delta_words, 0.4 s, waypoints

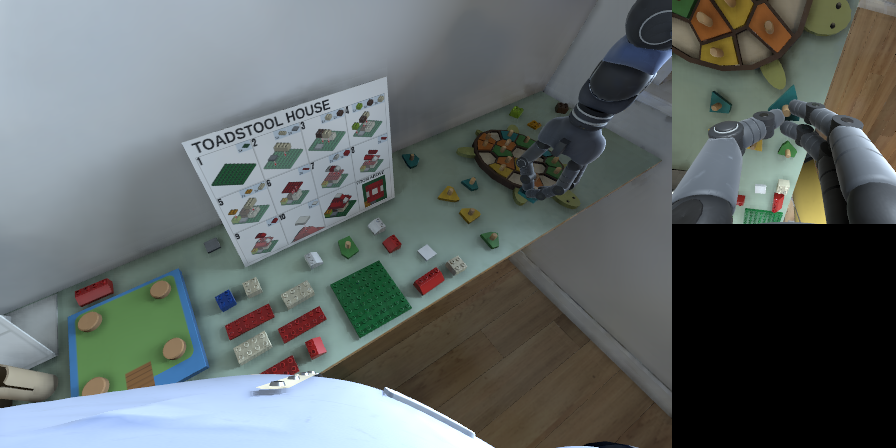R 463 517 470, 0 100 -1, 60 -1 -80, 0, tips 0 -11 177, 15 15 179, -15 6 176. Base. Camera 611, 0 82 58, 100 1 0

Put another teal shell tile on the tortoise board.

R right 10 up 1 away 33 cw 28 open 1t500508497i500489496m500500500 B500500500
